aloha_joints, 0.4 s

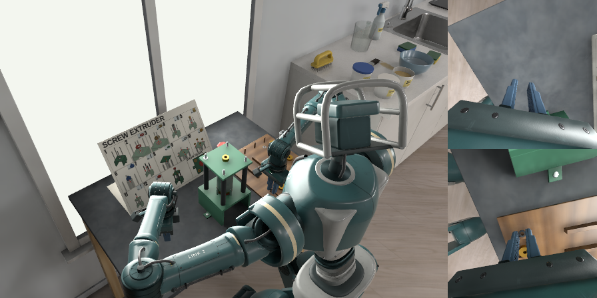R joints 94 35 -113 132 78 -73 8, 296 -105 31, 1 0 -100, 100 0 1, 15. L joints 115 79 -123 124 -92 80 101, 352 340 85, 1 0 -100, 84 -54 1, 22. Torso joints 356. Base. Camera -268 654 1090, 55 -49 -68, -65 -76 2
[2.005, 1.386, -2.145, 2.170, -1.598, 1.395, 1.761, 0.20, 1.642, 0.606, -1.967, 2.300, 1.360, -1.266, 0.143, 0.13, 0.356, 0.000, 0.000, 0.000]

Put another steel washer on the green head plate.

[2.005, 1.386, -2.146, 2.170, -1.599, 1.394, 1.761, 0.20, 1.654, 0.607, -1.956, 2.306, 1.379, -1.276, 0.142, 0.07, 0.356, 0.000, 0.000, 0.000]
